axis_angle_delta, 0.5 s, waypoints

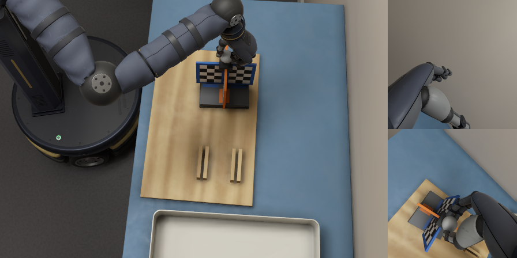R 533 -338 195, -42 8 -90, 89 -18 -43, 24, tips 15 26 124, 24 65 125, 6 66 125, -10 42 56, -22 42 51. L 553 89 355, 46 -88 11, -89 -46 2, 96, tips 15 12 123, 21 -106 124, 4 -106 125, -13 -107 122, -28 -104 102. Camera 369 -984 1375, 4 36 -93, 99 -15 -2

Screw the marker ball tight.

right position: -0.1 -0.2 0.0; rotation: -0.01 0.00 -1.00 61.9; gripper: 0.9; thumb: 0.4 3.0 -1.1; index: -0.3 -1.5 -0.5; middle: 0.0 -1.4 -0.6; ring: 0.1 0.0 0.0; little: 0.0 0.0 0.0
left position: -0.1 0.0 0.1; rotation: -0.28 -0.96 0.02 0.1
